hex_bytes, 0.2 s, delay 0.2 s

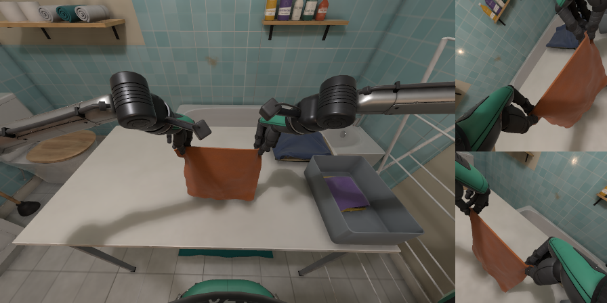R 91 306 318, -19 98 -4, -27 -1 96, 0, tips 14 42 124, 22 51 126, 4 48 126, -12 47 122, -27 49 110. L -124 306 319, -17 98 4, -30 -1 -95, 0, tips 16 -41 124, 22 -52 126, 8 -51 125, -12 -47 122, -28 -49 109. Base. Head 0 41. Camera 574, 0 70 71, 100 0 0

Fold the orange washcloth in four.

7C189087480380281DFFF8008008008008008008008008008008008008008008007F077888C800800800FFF800800800800800800800800800800800800800800800800800800800800
